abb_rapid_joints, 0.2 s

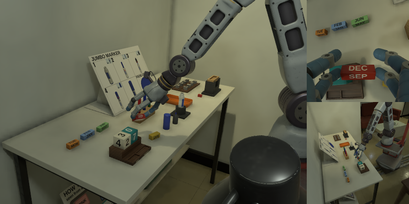R joints 9 18 130 14 -6 104, 858 -95 125, 61 -12 -79, -52 -81 -28, 52, tips 19 -34 147, 18 34 147, -18 37 147, -18 -37 147. Torso joints 330. Base. Camera 780 825 536, 2 -93 -37, -100 -4 5
MoveAbsJ [9.1,18.2,129.8,14.1,-6.5,104.5], vmax, fine, tool0;
g_MoveTo 51.5;
Set_thumb [18.7,-34.0,146.8];
Set_index [18.4,33.5,146.6];
Set_middle [-18.4,36.7,146.7];
Set_ring [-18.4,-36.7,147.0];
Set_torso [330.0];
Set_base [0.0,0.0,0.0];

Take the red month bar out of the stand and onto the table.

MoveAbsJ [12.2,20.3,123.1,17.0,6.5,97.5], vmax, fine, tool0;
g_MoveTo 52.2;
Set_thumb [18.7,-34.1,146.8];
Set_index [18.4,34.3,146.3];
Set_middle [-18.4,25.1,144.7];
Set_ring [-18.4,-24.2,145.0];
Set_base [0.1,0.0,0.0];
